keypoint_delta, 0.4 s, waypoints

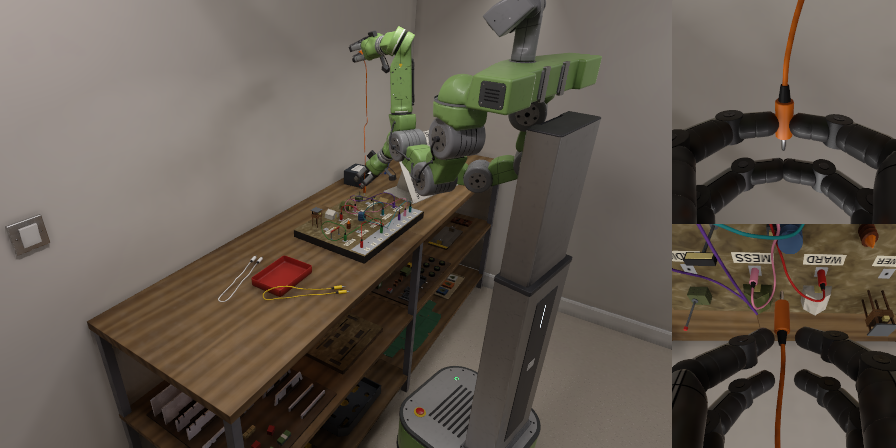R 101 718 1730, -50 78 38, -57 3 -82, 14, tips 18 -14 147, 18 16 146, -18 15 147, -18 -15 147. L 77 220 1731, -47 17 87, -80 33 -50, 6, tips 18 11 130, 18 -11 131, -18 -6 130, -18 6 130. Base. Camera 921, 0 47 89, 100 0 0

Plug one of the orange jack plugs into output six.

R500500500492500488508499512t500508500i500492500m500492500r500508500 L500500500505498503496502497t500497498i501505498m500506497r500495497 B500500500
